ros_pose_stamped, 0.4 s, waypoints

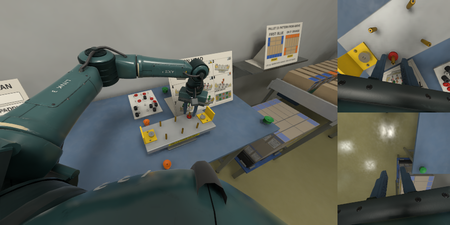R 391 -400 1162, 0 0 -100, 64 77 0, 29. L 495 21 951, -2 0 -100, 11 99 -1, 32. Base. Head 15 46. Camera 107 21 1339, 67 18 -72, 26 -97 0
right_pose: {position: {x: 0.3907, y: -0.4004, z: 1.1617}, orientation: {x: -0.339, y: -0.941, z: -0.001, w: 0.001}}
right_gripper: {position: 0.0287}
left_pose: {position: {x: 0.4948, y: 0.0212, z: 0.9515}, orientation: {x: -0.056, y: -0.998, z: 0.002, w: 0.008}}
left_gripper: {position: 0.0321}
base: {forward: 0.0000, left: 0.0000, turn_left: 0.000}
head: {pan: 0.262, tilt: 0.803}

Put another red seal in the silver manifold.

right_pose: {position: {x: 0.3906, y: -0.4005, z: 1.1619}, orientation: {x: -0.341, y: -0.940, z: 0.000, w: 0.001}}
left_pose: {position: {x: 0.4818, y: 0.0477, z: 0.9980}, orientation: {x: 0.071, y: -0.997, z: 0.000, w: 0.009}}
left_gripper: {position: 0.0371}
base: {forward: 0.0001, left: -0.0004, turn_left: -0.001}
